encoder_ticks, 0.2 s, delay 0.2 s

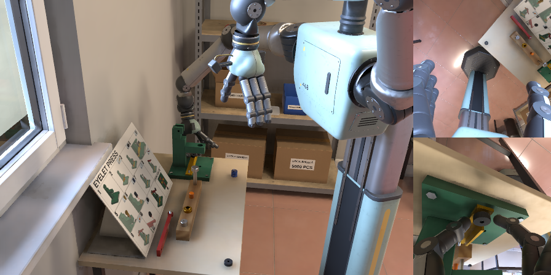R joints 71 75 -120 70 -45 35 -97, 348 -545 43, -6 42 -90, -99 -12 1, 32, tips 0 -26 145, 23 102 129, 0 24 147, -23 102 130. L joints 151 28 -113 119 -71 49 -78, 402 111 543, 1 0 -100, 24 -97 0, 126, tips 0 76 145, 23 -74 147, 0 -74 147, -23 -74 147. Torso joints 823. Base. Camera 746 970 944, -26 -85 -47, -96 28 1
2851,2897,678,2842,1540,2449,949,32,0,-26,145,23,102,129,0,24,147,-23,102,130,3760,2368,762,3397,1238,2607,1160,126,0,76,145,23,-74,147,0,-74,147,-23,-74,147,823,0,0,2048

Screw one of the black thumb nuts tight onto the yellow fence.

2851,2897,678,2842,1541,2448,950,19,0,-19,145,23,102,129,0,19,147,-23,102,130,3760,2368,762,3397,1238,2607,1159,126,0,76,145,23,-74,147,0,-74,147,-23,-74,147,823,0,0,2048
